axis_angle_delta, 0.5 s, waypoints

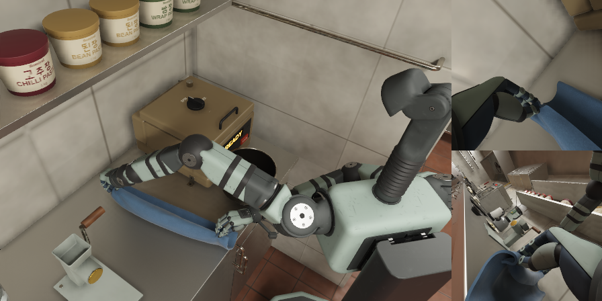R 216 371 82, -13 74 -66, -15 64 75, 0, tips 10 30 105, 18 40 105, 2 42 107, -11 38 103. L 457 710 98, 11 9 -99, -73 -67 -14, 1, tips 14 -29 105, 22 -42 105, 3 -43 106, -11 -38 102. Camera -389 519 1086, 69 -17 -71, -19 -98 5

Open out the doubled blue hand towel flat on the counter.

right position: 0.4 -0.4 -0.5; rotation: -0.84 -0.54 0.00 2.5; gripper: 0.0; thumb: 0.5 2.2 -0.8; index: -0.2 -1.2 -0.5; middle: 0.2 -0.9 -0.5; ring: 0.0 0.0 0.0
left position: 0.5 -0.5 -0.6; rotation: -0.95 0.27 -0.17 0.3; gripper: 0.0; thumb: 0.0 -2.1 -0.8; index: -0.5 1.0 -0.4; middle: 0.1 0.8 -0.4; ring: 0.0 0.0 0.0
